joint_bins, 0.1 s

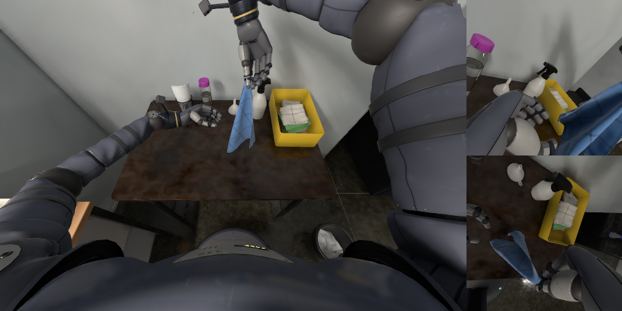R joints 112 2 -106 51 113 -115 70, 532 -45 1037, -72 1 -69, 58 -53 -62, 0, tips 15 42 126, 22 51 126, 4 49 127, -13 47 121, -27 49 109. L joints 46 43 -60 83 138 -37 -3, 567 68 859, -30 -92 -25, -95 31 0, 34, tips 15 -23 124, 21 -71 125, 4 -71 125, -13 -72 121, -28 -73 109. Torso joints 603. Base. Head 0 57. Camera 120 0 1301, 54 0 -84, 0 -100 0

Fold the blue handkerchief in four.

129 128 125 127 133 128 135 0 128 128 128 128 128 128 128 128 128 128 128 128 128 128 128 128 128 128 128 128 128 128 89 128 128 128 128 128 128 128 128 128 128 128 128 128 128 128 128 128 128 128 128 128
